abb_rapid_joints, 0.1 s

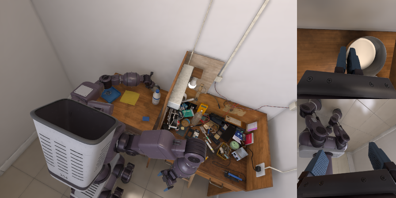R joints 34 129 -99 133 -54 23 -165, 131 -509 791, -40 29 -87, -71 -70 9, 94. L joints 113 24 -73 61 64 -68 58, 852 -109 896, 44 -15 -88, -15 -98 9, 7. Torso joints 114. Camera -107 -393 2006, 58 18 -80, 39 -92 8
T_ROB_R: MoveAbsJ [34.2,129.3,-99.2,132.6,-53.6,23.2,-165.1], vmax, fine, tool0;
T_ROB_R: g_MoveTo 94.0;
T_ROB_L: MoveAbsJ [112.6,23.9,-73.3,60.9,64.3,-67.7,57.8], vmax, fine, tool0;
T_ROB_L: g_MoveTo 7.5;
Set_torso [113.7];

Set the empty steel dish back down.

T_ROB_L: MoveAbsJ [111.2,23.1,-73.3,59.9,63.3,-65.3,56.8], vmax, fine, tool0;
T_ROB_L: g_MoveTo 0.0;
